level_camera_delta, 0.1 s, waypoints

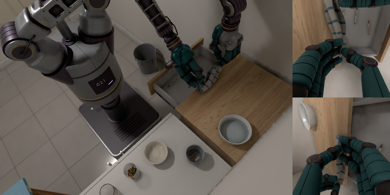R 147 1026 677, 49 70 -53, -46 72 53, 0, tips 0 -12 232, 37 4 232, 0 15 237, -37 1 232. L 293 984 790, 0 100 0, -65 0 76, 0, tips 0 14 230, 37 -6 233, 0 -14 236, -37 -7 232. Camera 1220, -13 86 49, 99 15 0

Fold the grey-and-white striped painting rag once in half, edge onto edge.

R502493497500500500500t500512495i500500500m500487495r500500500 L500499501500500500500t500493497m500508497r500500500
